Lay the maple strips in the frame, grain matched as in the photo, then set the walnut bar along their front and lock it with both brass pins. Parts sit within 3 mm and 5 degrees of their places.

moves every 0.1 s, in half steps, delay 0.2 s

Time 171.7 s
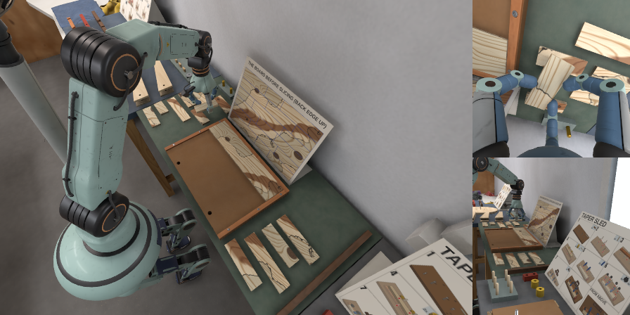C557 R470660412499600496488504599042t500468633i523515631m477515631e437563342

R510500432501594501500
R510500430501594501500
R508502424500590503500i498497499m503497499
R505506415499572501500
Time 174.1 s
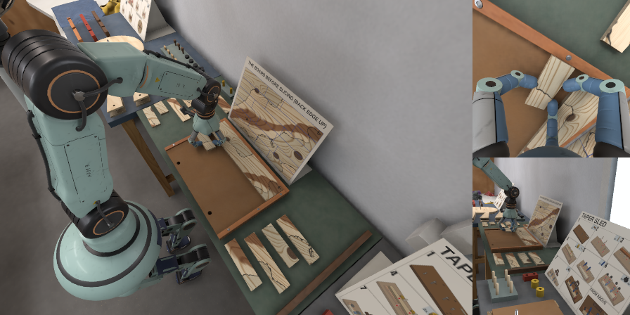C557 R472668378495600502584503554042t500468633i521516631m477516632e431554322

R499492501506500486500t500494507i509504507m492504506
R499490501508500482500t500499502i508503507m492503506
R499492501508500482500t500499501i506501506m494501505
R503494503505500485500t500499500i503499502
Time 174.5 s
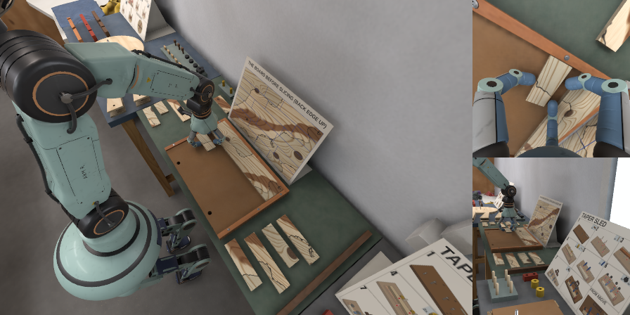C557 R472666379504600506584493554055t500463639i528519637m471519637e428552319

R511498509t500499500
R518500513
R525500518i501500500
R528500518501500499500
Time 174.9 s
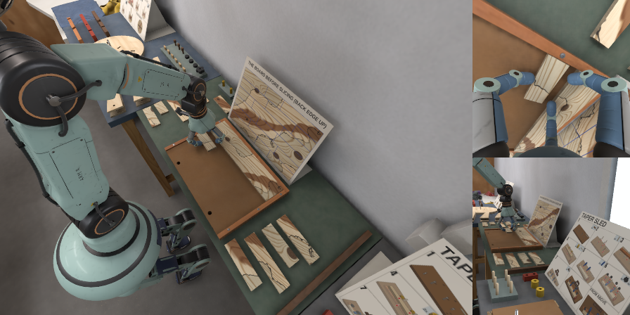C557 R474666380511599508583486554058t500463639i531518639m468519638e427552318

R518500510
hold
R496496498500500500500
R490490496499500501500t500503499
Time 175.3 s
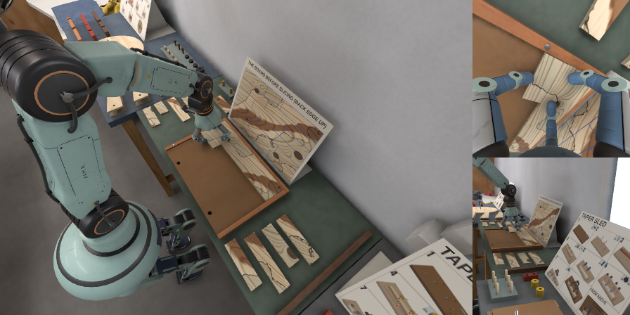C557 R478665383511599509583486554059t500461639i532519639m468519638e429553320

R486478505
R481470518500496500500t500501500
R468474536499472501500
R458484551498444504500t500499500
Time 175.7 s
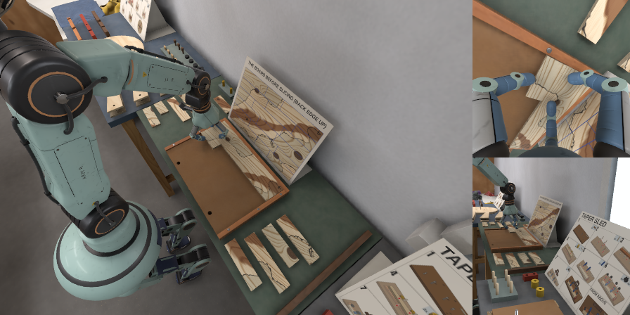C557 R475661384511599508583486555058t500464638i532519639m468519638e427552318

R458494551496422504500
R461498543496408504500
R462498539497404503500
R465500536496404501500
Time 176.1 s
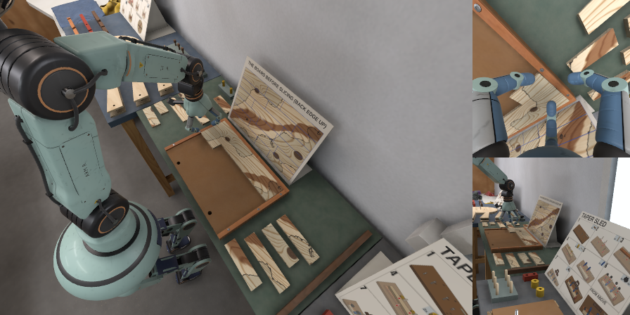C557 R465659395503600509535490593058t500463638i532519639m468519638e428553322

R465498536496402501500
R464500532494402500500
R464500532496402498500
R464500532494402497500
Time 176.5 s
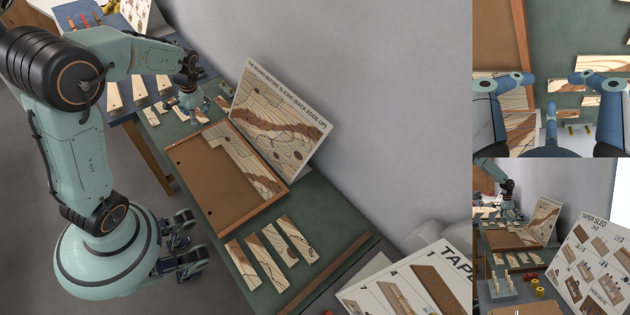C557 R457659403498600505464494593058t500463638i532519639m468519638e429555327

R464498529496404496500
R464500529497404497500
R465500527499402496500
R468500528499402496500
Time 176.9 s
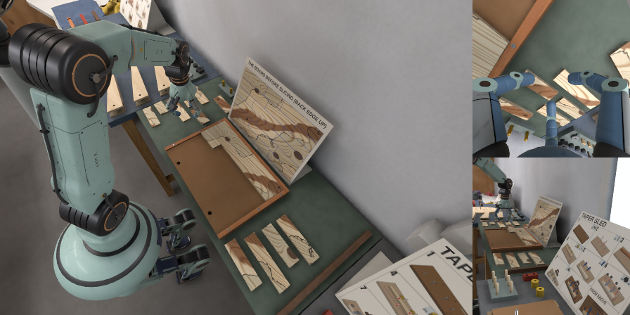C557 R449659409499600501411499545058t500463638i532519639m468519638e429556333

R470500526500404494500
R470502526500404494500
R468506530502410496500
R464510537502416496500
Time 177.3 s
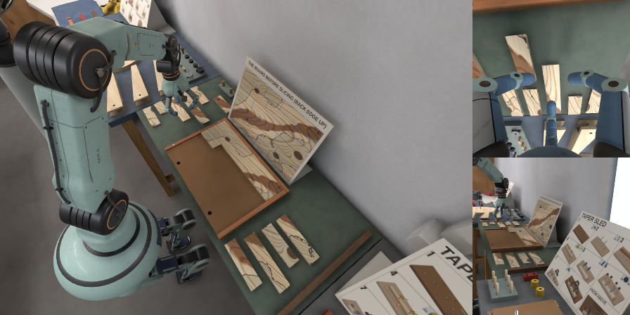C557 R443659414503600501401503483058t500463638i532519639m468519638e428557337

R465524539503446497500
R468536536501474499500
R481538524
R493532510
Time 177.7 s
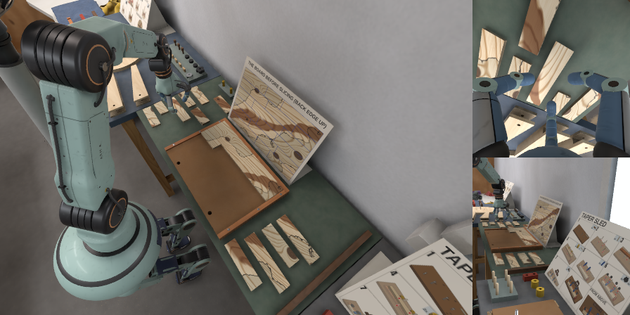C557 R436664422504600503418505444058t500463638i532519639m468519638e426560343

R499518499
hold
hold
hold
